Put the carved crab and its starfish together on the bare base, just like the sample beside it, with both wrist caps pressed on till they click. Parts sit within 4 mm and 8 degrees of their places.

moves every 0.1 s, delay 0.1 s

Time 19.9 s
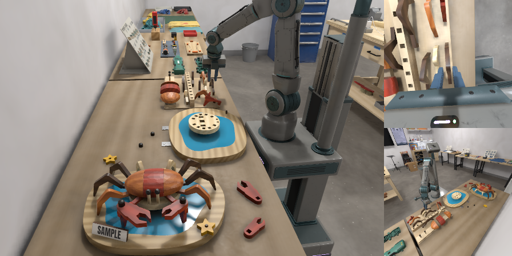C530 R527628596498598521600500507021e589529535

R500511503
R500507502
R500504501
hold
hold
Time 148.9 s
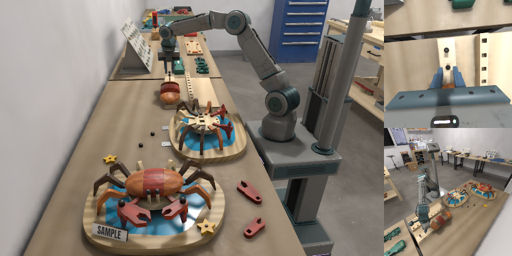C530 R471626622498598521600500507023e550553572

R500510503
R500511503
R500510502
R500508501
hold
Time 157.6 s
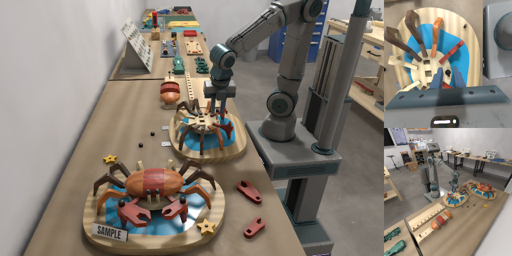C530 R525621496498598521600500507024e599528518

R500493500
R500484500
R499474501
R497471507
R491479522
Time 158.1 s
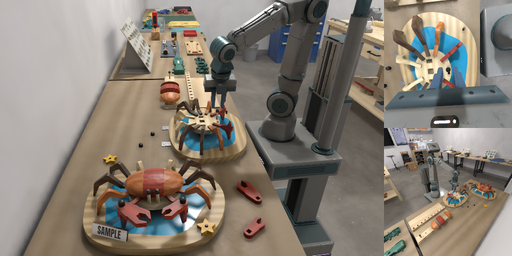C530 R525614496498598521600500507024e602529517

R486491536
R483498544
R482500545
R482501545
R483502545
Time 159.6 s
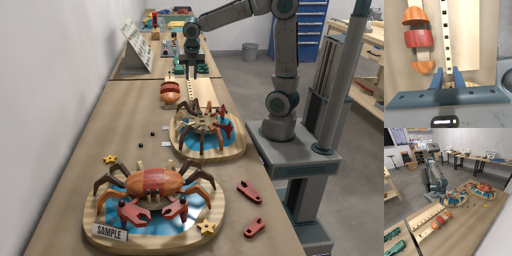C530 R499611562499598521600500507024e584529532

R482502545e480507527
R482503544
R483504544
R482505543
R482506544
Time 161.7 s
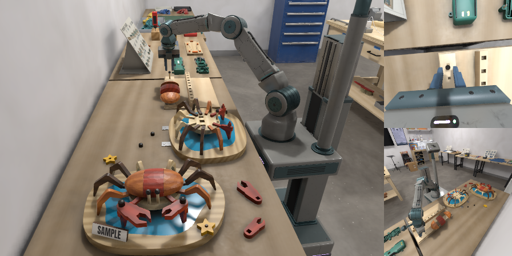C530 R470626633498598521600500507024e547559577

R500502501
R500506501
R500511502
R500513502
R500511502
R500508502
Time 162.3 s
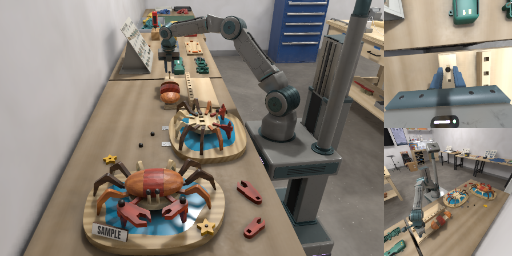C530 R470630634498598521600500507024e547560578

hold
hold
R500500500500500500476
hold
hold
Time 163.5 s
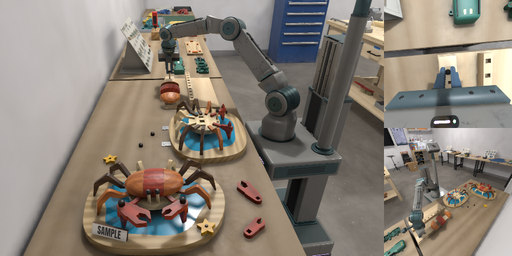C530 R470631634499598521600500507012e546561578

R500484500
R501480499
R504476491
R508474481e513482490
R512477468
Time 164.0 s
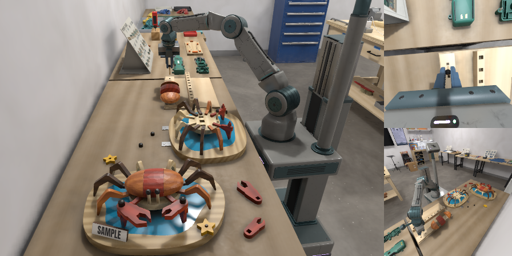C530 R471621632498598521600500507012e547558576

R516482461
R517485455
R517486455
R518486456
R518486456
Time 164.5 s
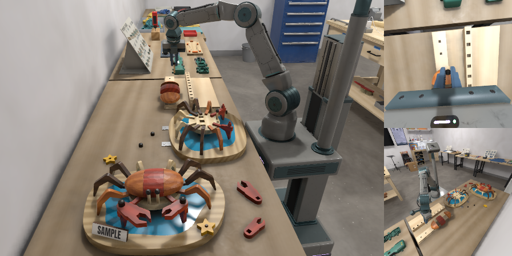C530 R479612611498598521600500507012e558544564

R518486455
R518487454
R518489454
R519492454
R518495454
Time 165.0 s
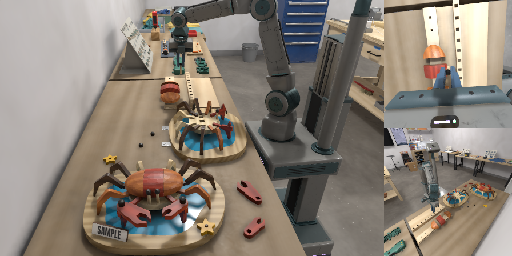C530 R488606587498598521600500507012e570534548

R518497454
R518498454
R518498453
R517497453
R517497454
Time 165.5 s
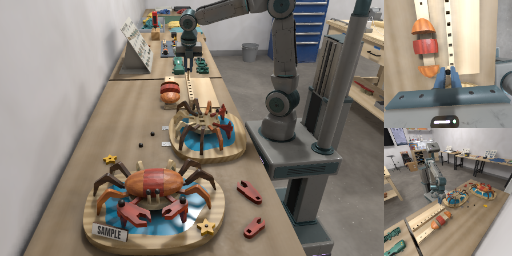C530 R497604565498598521600500507012e582529534

R518498453
R519499453
R519499453
R518499453e519501481
R517498453
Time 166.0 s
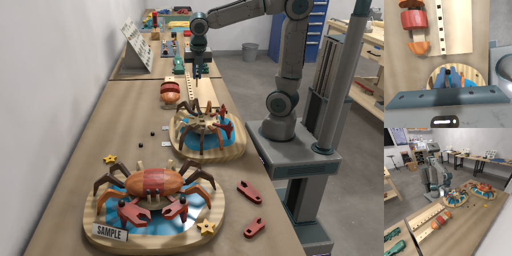C530 R507603538498598521600500507012e593528524

R517498455
R517498454
R518498454
R518498454
R518498454
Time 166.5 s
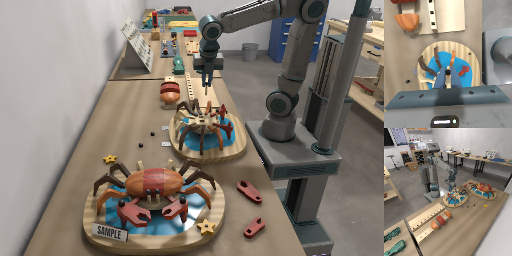C530 R516602514498598521600500507012e602529517

R518498453
R518499454
R515506463
R511515474
R505522486
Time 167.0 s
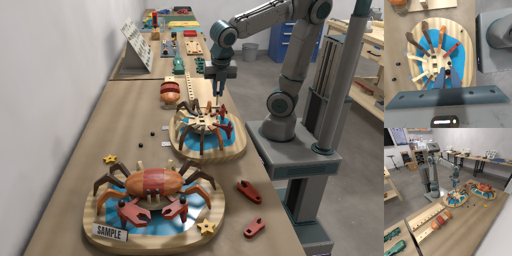C530 R525604492498598521600500507012e605529515

R502524495
R500524500
R500521501
R499517500
R499512500
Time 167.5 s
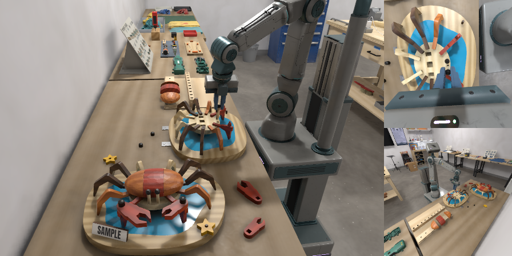C530 R526615490498598521600500507012e600529517

R500506500
hold
hold
R500500500
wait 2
R500501500
R500502500
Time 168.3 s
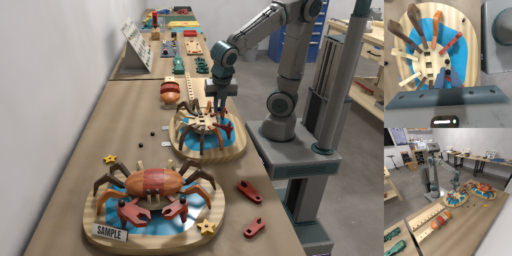C530 R526618490498598521600500507012e598528518

R500503500
R500503500
R500504500
R500504500
R500504500
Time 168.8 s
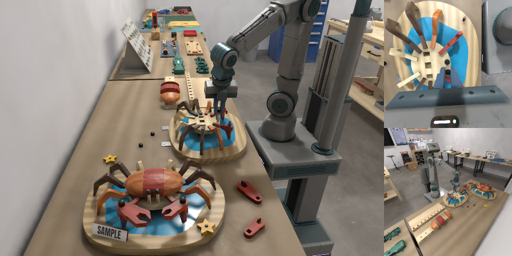C530 R526619490498598521600500507012e597528519

R499503500
R499503500
R500503500
R500503500
R500502500
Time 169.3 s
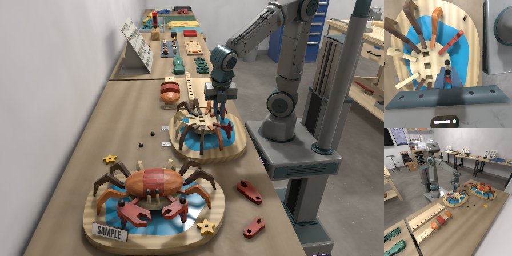C530 R526621490498598521600500507012e595528519

hold
hold
R500500500500500500515
R500500501500500500512
hold
hold
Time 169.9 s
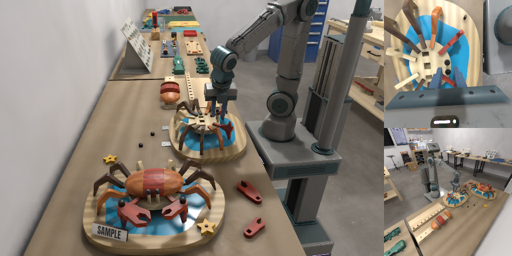C530 R525622490498598521600500507024e595528519

hold
hold
R500492499
R500484500500500500505
R499475501
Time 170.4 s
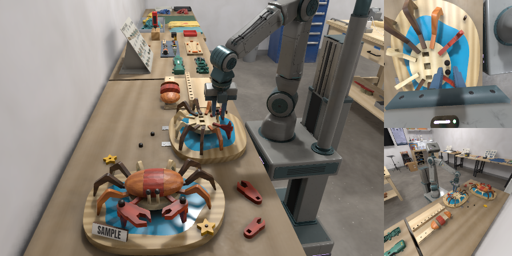C530 R525621490498598521600500507024e596528519

R497471504500498500500
R490478513499492499500
R484490523498486499503
R479498530498483498500
R479499531498483499503
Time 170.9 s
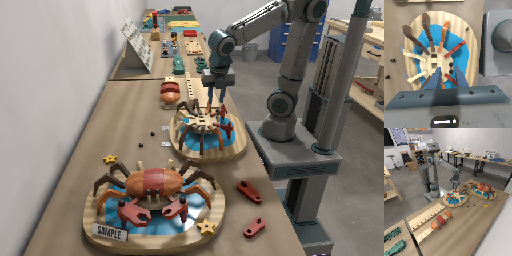C530 R523610493497598520599500515032e601529517

R478500532498483499500
R479501533498483499503
R478501533498482499500
R479501532499482499503
R478501532499483499500
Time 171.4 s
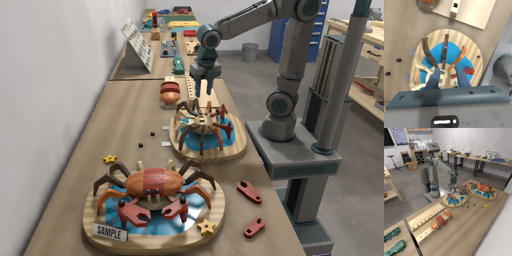C530 R511610512494599514588499547038e597528521

R478501532498483499503
R478500532498483499500
R478500531498483499503
R479501531498483498500
R479502532498482498503
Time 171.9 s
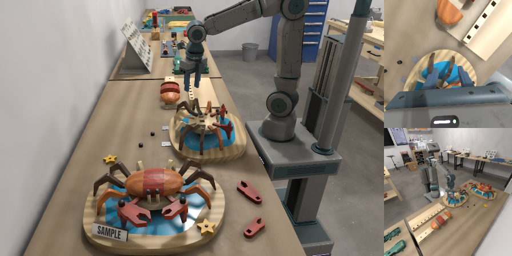C530 R501610527493599509571499570047e588528527

R480502533498482499500
R480502533498483499503
R481504536499483499500e479506523
R481506538500483499500
R482507541500483498500
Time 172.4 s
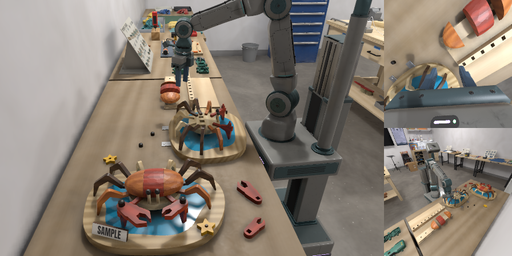C530 R489611545494600503543500590053e577531537

R482507540500483498505
R483509541500483498500
R484509541500483498500
R483509541500483498500
R483510540499483498504
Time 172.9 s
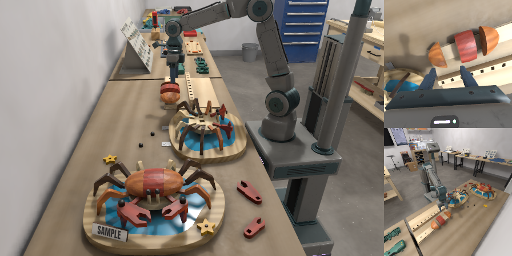C530 R480615567498600501514500599058e565536550

R487515532500486499500
R491519522500491499500
R496520511e492509514
R498518504500499500500
R500511500
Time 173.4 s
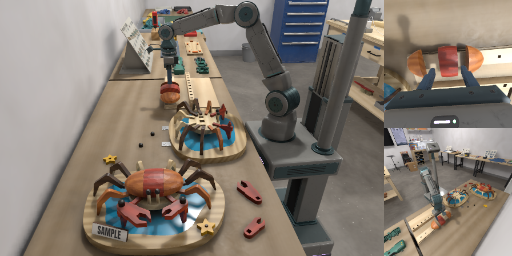C530 R474622581500600499493501600062e557544561

hold
hold
hold
R500503500
R500506500
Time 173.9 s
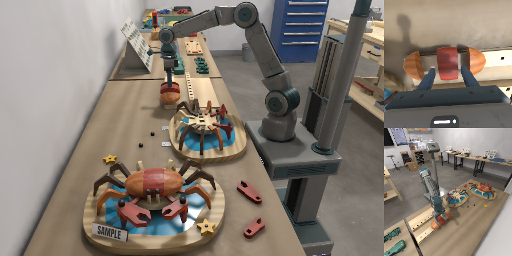C530 R474626581500600500493500600062e556544562

R500510501
R501512501
R501513500
R500512500
R500510500
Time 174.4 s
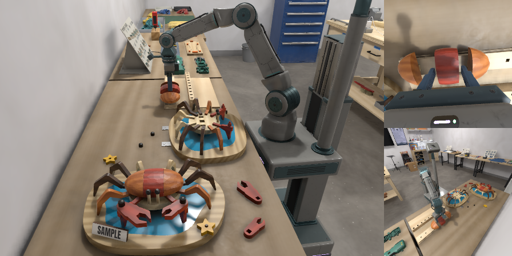C530 R474632581500600499493501600062e556545563

R500508500
R500504500
hold
hold
R500500500501500501460
R500500500501500501460
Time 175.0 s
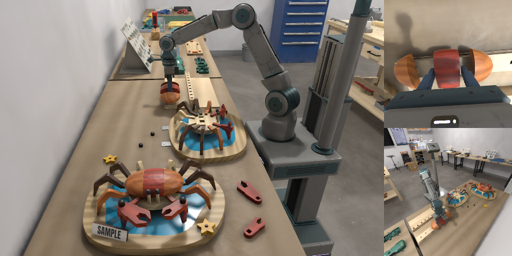C530 R474635582500600499493501600062e555546564

R500500500500500500460
R500500500500500500490
R500500500500500500490
R500500500500500500490
hold
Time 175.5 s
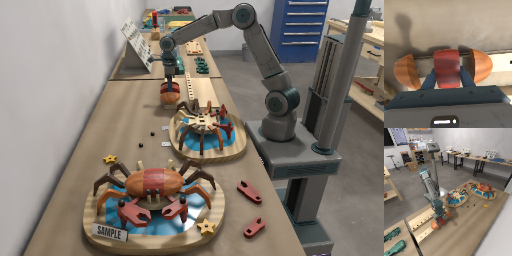C530 R474635582499600500493500600051e555545563

hold
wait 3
R500497500
R500495500
R500491500
R500488499
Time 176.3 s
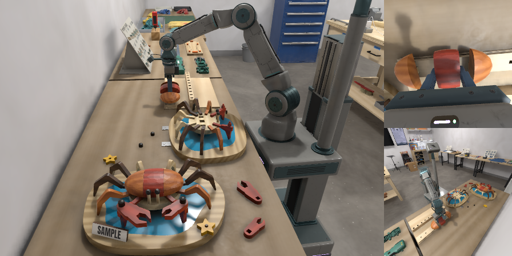C530 R474634582500600500493500600051e555545563

R500481499
R500474500
R501466500
R501461500
R502459496
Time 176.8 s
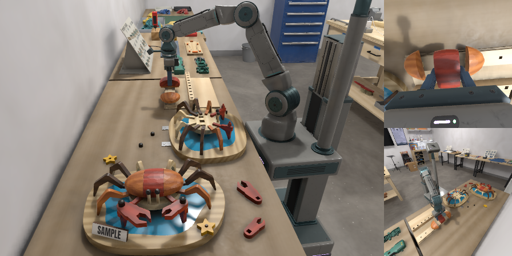C530 R474623582499600500493500600051e557543561

R504462491
R509471477
R513482465
R516491456
R517496454
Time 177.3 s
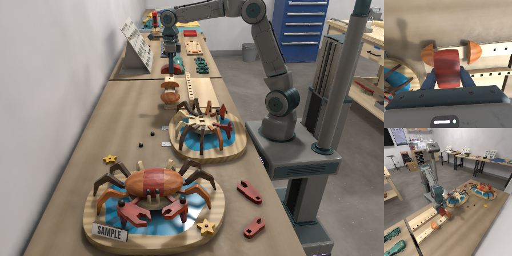C530 R478606573499600500493500600051e563538553

R518498453
R518498452
R519498453
R519498454
R519498454
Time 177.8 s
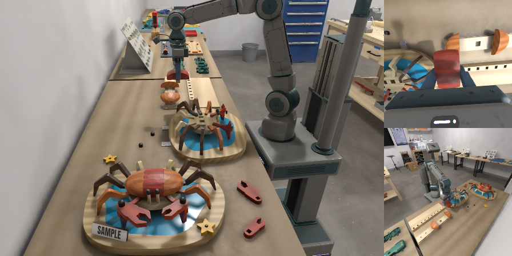C530 R487605549499600500493500600051e573532540

R518498453
R518498453
R518498453
R519499453
R519499454
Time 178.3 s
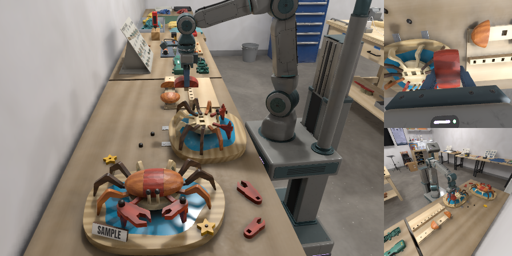C530 R496604524499600500493500600051e583529530

R519499454
R518498454
R518500454
R517504457
R513513470
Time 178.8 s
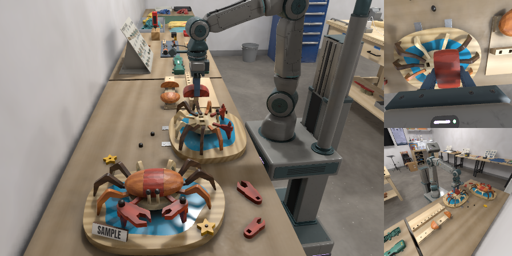C530 R506604500500600500493499600051e589528524

R508522484499500499500
R504527495
R502528499
R502522500
R502514501
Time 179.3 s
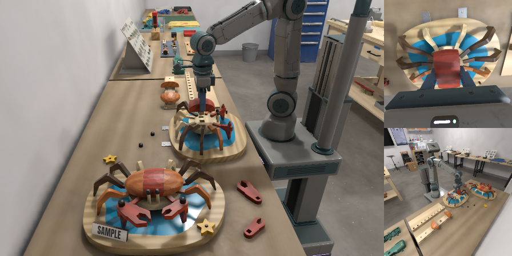C530 R510615491500600500493500600051e586529525

R502508500
R501506500
hold
hold
hold
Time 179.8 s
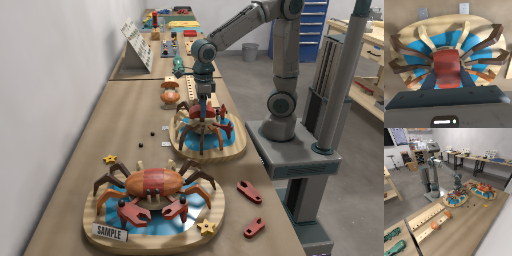C530 R511620491500600500493500600051e585529525

R501500500
R501502500500499501500
R501503500
R500503500
R500503500
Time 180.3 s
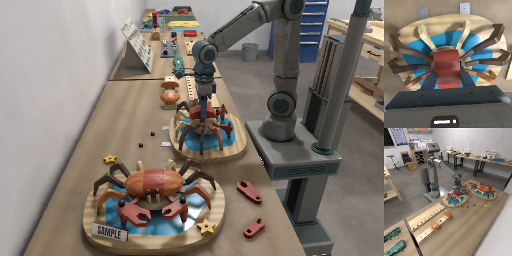C530 R511621491499600500492500600051e585529525

R501503500
R501503500
R500503500
R500503500
R500503501
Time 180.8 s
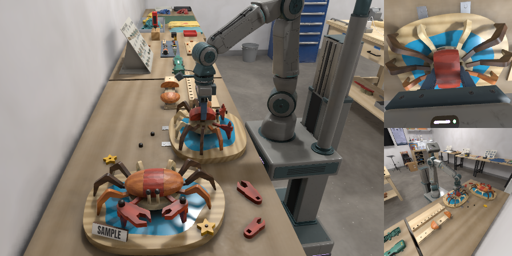C530 R511623491499600500492500600051e584529525

R500503501
R500503500
R500503500
R500503500
R500503501
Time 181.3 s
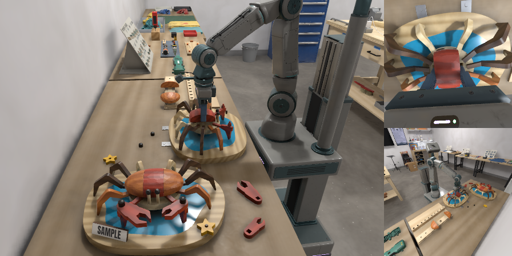C530 R511625491499600500492500600051e583529526

hold
R500500500
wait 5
R500500500500500500514
R500500500500500500509
hold
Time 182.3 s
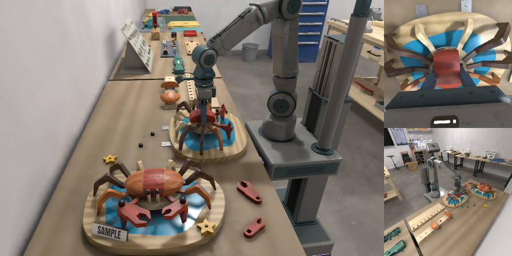C530 R511625491499600500492500600051e583529526

hold
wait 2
R500492501
R500482501500500500504
R500472501
R499468503500501500500
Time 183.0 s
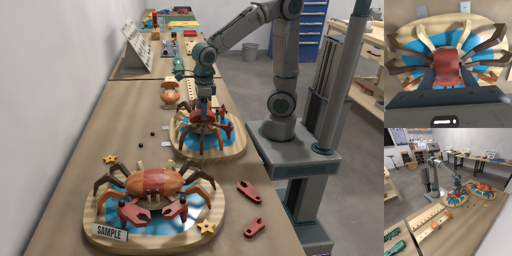C530 R511621492499600500492500600064e585529525

R495472514500506500500
R491481527500512500504
R487493537500516499500
R485500542499517499503
R485503544499518499500
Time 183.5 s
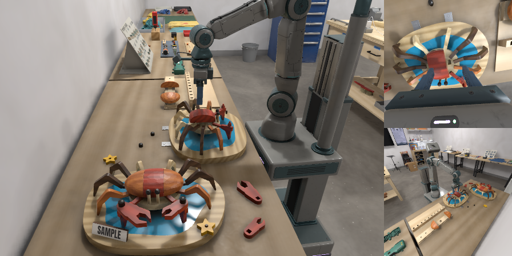C530 R508610501499600500507500600068e590528524

R485502544500518500504
R484501543500518500500
R484502543500518499504
R484502544500519499500
R485502544500519499503
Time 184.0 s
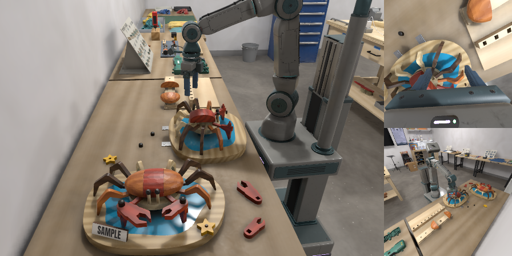C530 R500611521500600498535502594079e584529529

R485502544500518500500
R485503544500518500503
R485502543499518500500
R484502543499518499504
R484502543500518499500e482508522
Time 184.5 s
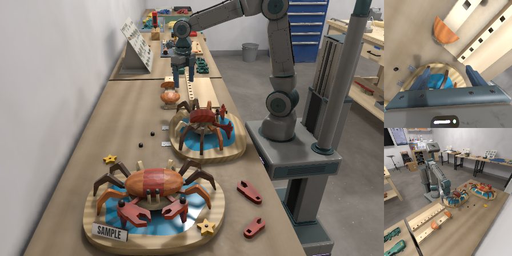C530 R492612546501600497567502575085e575531537

R484502543500518500504
R485502543500518500500
R485502542500518499503
R484503542500518499500
R484503543500518500504
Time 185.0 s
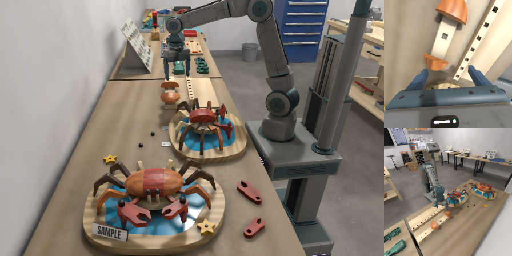C530 R484613569501600496587501549096e566536548

R484503544500518500500
R484503543500518500503
R485504540499518500500
R487508536499517500500
R491519526500512500500
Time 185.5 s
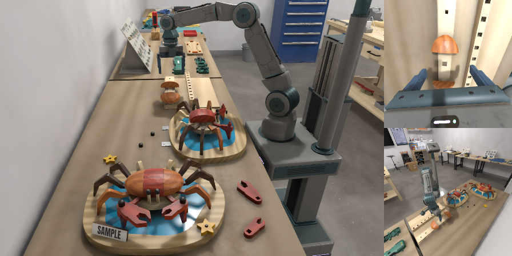C530 R476615591501600494598500518103e555544559

R494528514
R498527504501501500500
R499521501e498504506
R500512500
hold
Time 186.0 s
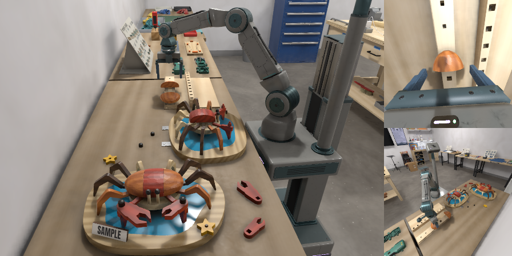C530 R473626598500600495600500508103e550549564

R500500499
hold
R500500500
R500503500
R500506500
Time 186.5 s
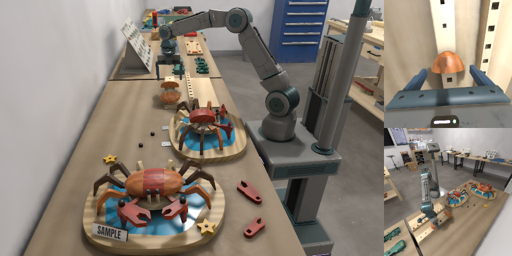C530 R473627598500600495600500508103e550549564

R500510499499501500500
R500512499
R500514499
R499513499
R499511499
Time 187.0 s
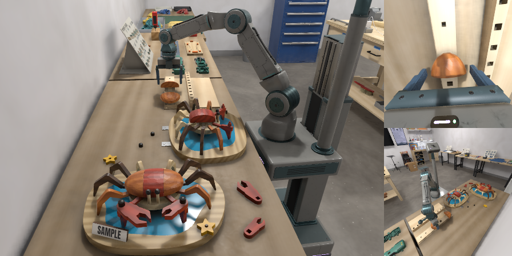C530 R473633598500600494600500507103e549550565

R500508499
hold
hold
R500500500
R500500500500500500460
